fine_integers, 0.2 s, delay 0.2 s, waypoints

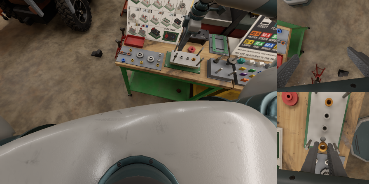R 521 -347 121, 0 0 -100, -91 41 0, 23. L 657 267 294, 0 0 -100, 0 100 0, 128. Head -10 69. Camera 110 -10 550, 35 -6 -93, -17 -98 0
52113,-34700,12071,17118,-26311,-38,2296,65686,26737,29436,9,-31397,-22,12800,-1757,12012

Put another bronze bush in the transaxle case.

52057,-34646,7637,17128,-26340,40,0,65674,26709,29441,9,-31405,-16,12800,-1858,11920
